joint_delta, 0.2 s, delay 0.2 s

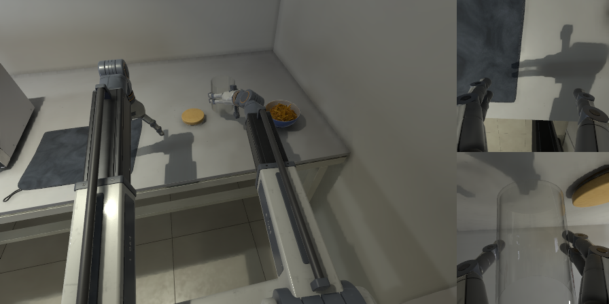R joints 6 90 184 39 -32 -132, 866 -168 103, 87 25 -42, -26 97 3, 90, tips 0 -54 145, 12 55 147, -12 52 147. L joints 0 102 227 0 -102 90, 684 170 98, 0 0 -100, 0 -100 0, 126, tips 0 75 145, 12 -74 147, -12 -74 147. Torso joints 687. Camera 40 -17 666, 65 -14 -74, -21 -98 0

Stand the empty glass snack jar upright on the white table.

R497492501492510493485t500531497i500474499m500478499
